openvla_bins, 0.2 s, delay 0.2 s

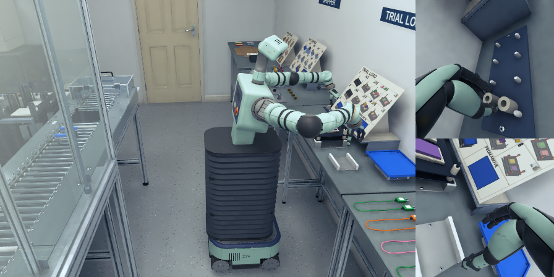R 689 12 1508, 3 88 47, 83 -28 48, 66, tips 13 0 105, 18 78 105, 3 78 105. L 862 -222 2184, 3 88 46, -67 -33 67, 17, tips 13 -25 105, 18 -54 105, 3 -54 106. Base. Camera 877, -3 -88 -47

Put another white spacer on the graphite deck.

128 128 128 128 128 128 208 128 128 128 128 128 128 128 128 128 128 128 128 128 128 128 0 128 129 128 128 127 128 128 128 128 128 128 128
